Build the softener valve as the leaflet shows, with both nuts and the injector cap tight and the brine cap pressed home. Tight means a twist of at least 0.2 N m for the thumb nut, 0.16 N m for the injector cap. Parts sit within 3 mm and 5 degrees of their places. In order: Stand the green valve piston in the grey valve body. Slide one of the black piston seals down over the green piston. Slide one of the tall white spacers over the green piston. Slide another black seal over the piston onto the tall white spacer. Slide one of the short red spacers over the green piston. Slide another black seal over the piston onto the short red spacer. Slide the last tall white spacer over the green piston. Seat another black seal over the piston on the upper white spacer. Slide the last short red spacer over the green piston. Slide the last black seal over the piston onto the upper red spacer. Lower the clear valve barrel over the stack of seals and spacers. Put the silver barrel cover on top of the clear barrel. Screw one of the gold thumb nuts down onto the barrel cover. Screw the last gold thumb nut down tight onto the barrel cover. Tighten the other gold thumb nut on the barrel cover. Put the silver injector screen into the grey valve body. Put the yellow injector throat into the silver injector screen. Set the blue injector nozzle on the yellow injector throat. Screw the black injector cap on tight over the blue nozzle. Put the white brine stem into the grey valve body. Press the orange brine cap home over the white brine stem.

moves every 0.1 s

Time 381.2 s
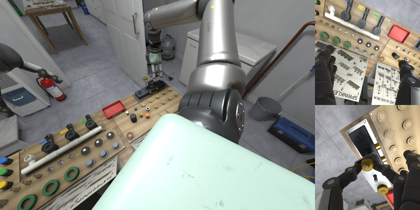C552 R494620418499600499524500403021t500479645i523578645m500518646r477578645e543521366 L401565316500600500554500584126t500576645i523426647m500426647r477426647e424498243

R502499498500504500500
R502499499500508500500
R502499499500512499500
R502499498500516499500
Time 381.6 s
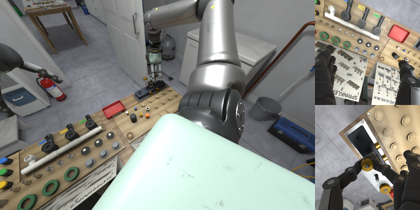C552 R494621418499600499513499401021t500479645i523578645m500518646r477578645e542522366 L401565316500600500554500584126t500576645i523426647m500426647r477426647e424498243

R502499498500517500500
R503499498500517500500
R503499498500513500500
R502499498500509500500
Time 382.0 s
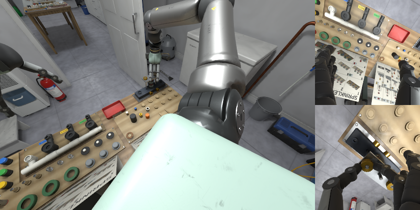C552 R494621418499600499492499400021t500479645i523578645m500518646r477578645e543523366 L401565316500600500554500584126t500576645i523426647m500426647r477426647e424498243

R501499498500505500500
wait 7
Rt500506498m500493498
Rt500501500m500499500
Rt500499500m500501500
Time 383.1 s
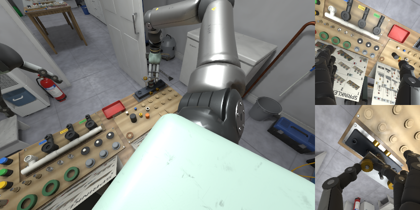C552 R494621418499600499486499401022t500479645i523578645m500519646r477578645e543524366 L401565316500600500554500584126t500576645i523426647m500426647r477426647e424498243

hold
R501499498501501500500t500499500m500501500
Rt500499500m500501500
Rt500496500m500504500
R500498499t500495500
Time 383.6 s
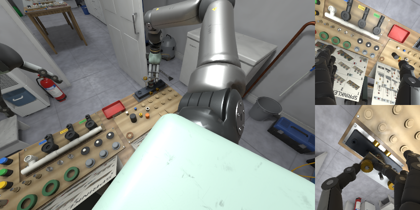C552 R494621418499600500485500401026t500477645i523578645m500520646r477578645e544524366 L401565316500600500554500584126t500576645i523426647m500426647r477426647e424498243

hold
R500498498500500500500t500498500i500511494m500502500r500511494
R500498498i500516491r500514492
R500497499i500519489m500501500r500514492
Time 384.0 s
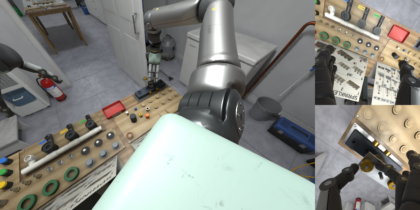C552 R494621418499600500485500401033t500473645i523586641m500524646r477585641e543523366 L401565316500600500554500584126t500576645i523426647m500426647r477426647e424498243

R501497499500497500500i500515490m500501500r500513492
R501498498500489500500i500510492r500510493
R501498498500480500500r500509493
R501498498500472500500r500506495
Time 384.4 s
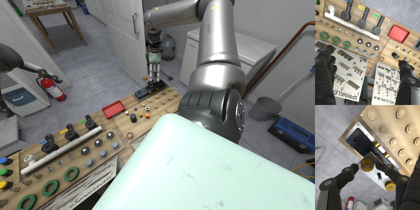C552 R494620418500600499501499400034t500473645i523600632m500525646r477598633e542522366 L401565316500600500554500584126t500576645i523426647m500426647r477426647e424498243

R501498498500467500500i500504496
R500498498501465500500i500504496
R500499498501464500500i500504496e495496500
R501499498500464500500
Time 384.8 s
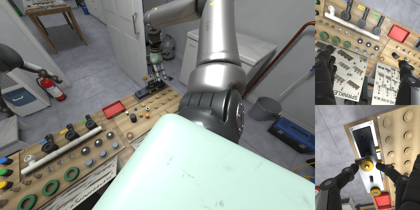C552 R494620418500600500552500414034t500473645i523599633m500525646r477603629e541519365 L401565316500600500554500584126t500576645i523426647m500426647r477426647e424498243

R501499499500465500500
R501498499500464500500
R500498498500467501500i500504496
R500498498501475501500
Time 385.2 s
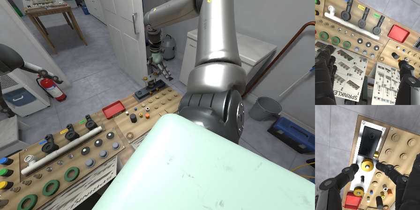C552 R494620418500600499588500452034t500473645i523598633m500525646r477603629e539516364 L401566316500600500554500584126t500576645i523426647m500426647r477426647e424498243

R501499498500484500500
R501501499
R500501499i500504496
R500501498
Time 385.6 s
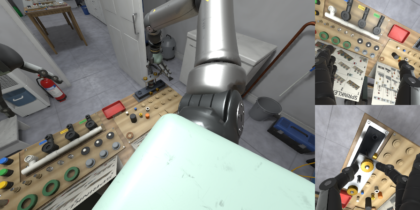C552 R494621418500600499594500465034t500473645i523598633m500525646r477603629e538515364 L401566316500600500554500584126t500576645i523426647m500426647r477426647e424498243

hold
hold
Ri500504496
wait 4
R501499499i500504496
hold
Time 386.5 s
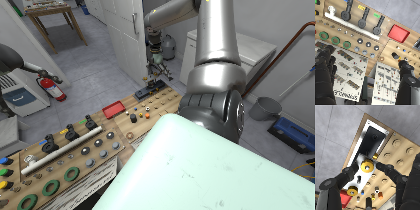C552 R494621418500600499594500465034t500473645i523597634m500525646r477603629e538516364 L401566316500600500554500584126t500576645i523426647m500426647r477426647e424498243

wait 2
Rt500504499i500505495m500497500
Rt500506499m500494500
R500498499t500506500
Rt500505500m500495500
Rt500504500m500495500
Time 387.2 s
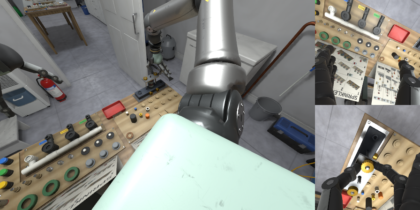C552 R494621418500600499594500465024t500478645i523597634m500520647r477603629e538516364 L401566316500600500554500584126t500576645i523426647m500426647r477426647e424498243

Rt500501500m500499500
R501499499t500509497i500504497m500486495r500498501
Rt500518493i500501499m500473487r500496504
Rt500524489i500497502m500464481r500494505
Ri500493505m500466482r500494505
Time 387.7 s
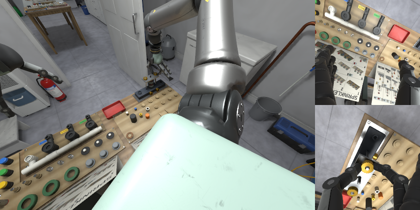C552 R494622418500600499594500465020t500480644i523597634m500518646r477598633e538516364 L401566316500600500554500584126t500576645i523426647m500426647r477426647e424498243

Rt500523489m500466482r500494505
Ri500493505r500494505
Ri500493504r500493505
Ri500493504m500465481
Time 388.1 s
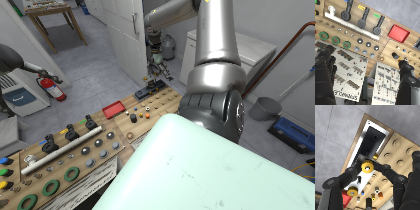C552 R494622418500600499593500465020t500480644i523590639m500518646r477592638e538516364 L401566316500600500554500584126t500576645i523426647m500426647r477426647e424498243

Ri500493504
Rt500523489i500493504r500497502
Ri500493504r500497502
hold
